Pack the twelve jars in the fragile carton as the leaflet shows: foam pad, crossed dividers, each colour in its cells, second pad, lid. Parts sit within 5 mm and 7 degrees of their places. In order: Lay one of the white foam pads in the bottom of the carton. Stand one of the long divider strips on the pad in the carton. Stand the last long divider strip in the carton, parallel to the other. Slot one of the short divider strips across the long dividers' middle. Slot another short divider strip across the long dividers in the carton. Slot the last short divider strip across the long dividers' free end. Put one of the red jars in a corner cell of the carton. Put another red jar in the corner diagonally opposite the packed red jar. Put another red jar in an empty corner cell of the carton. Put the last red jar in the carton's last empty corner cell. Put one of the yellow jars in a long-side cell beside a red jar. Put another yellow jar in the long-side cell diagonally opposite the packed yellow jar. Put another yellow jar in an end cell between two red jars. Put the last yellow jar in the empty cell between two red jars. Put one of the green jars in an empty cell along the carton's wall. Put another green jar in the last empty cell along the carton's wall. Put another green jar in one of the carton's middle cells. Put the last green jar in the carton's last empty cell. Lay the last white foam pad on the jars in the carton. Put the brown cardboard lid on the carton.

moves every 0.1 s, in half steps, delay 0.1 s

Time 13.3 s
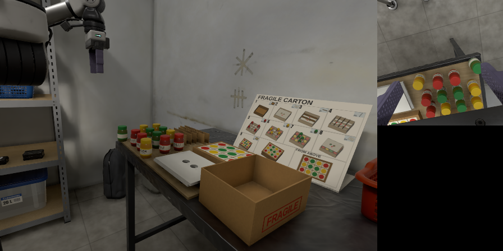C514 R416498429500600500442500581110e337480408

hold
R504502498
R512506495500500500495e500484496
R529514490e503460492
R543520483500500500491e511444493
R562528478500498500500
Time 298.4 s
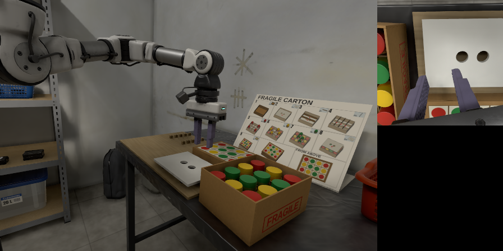C514 R511547387501600500426501567034e438475436

R456512555502526502500
R469518540500518500500
R482524525500510500500
R491530515500506500500
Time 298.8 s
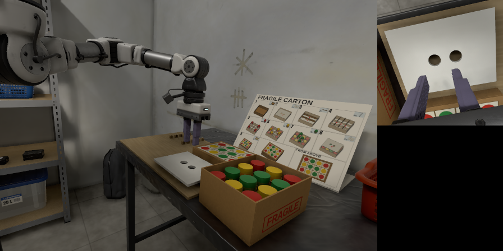C514 R503550397500600500438500579034e426477440

R495534508
R498540504
R498542500
R498542498
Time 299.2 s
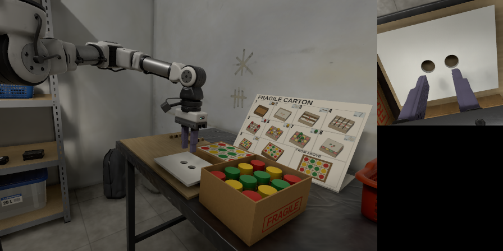C514 R502558399500600500440500580034e424480441

R500540500
R500540500
R502532500
R500524500
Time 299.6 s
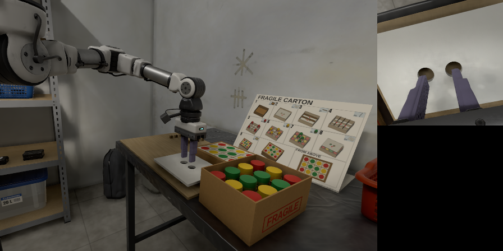C514 R502566399500600500440500580034e425485441

R500512500
hold
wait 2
R500504500
R500508500
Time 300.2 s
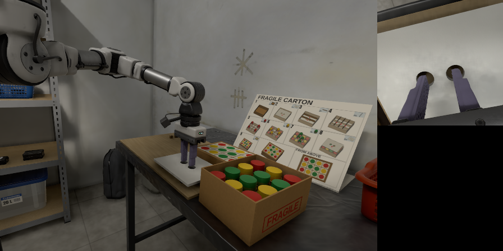C514 R502568399500600500440500580034e426486441

R500512500
R500512500
R502512500
R502508500
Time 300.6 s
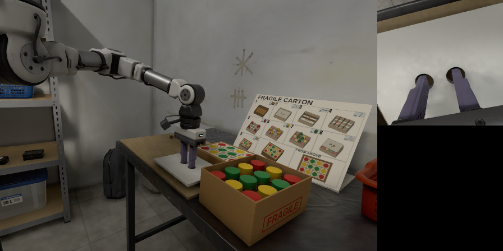C514 R502570399500600500440500580034e426487441

hold
R500502500
R500502500500500500466
hold
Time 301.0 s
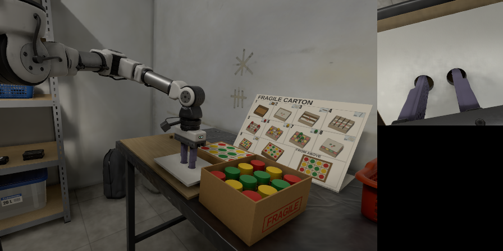C514 R503571399500600500440500580034e426488441

hold
hold
hold
hold
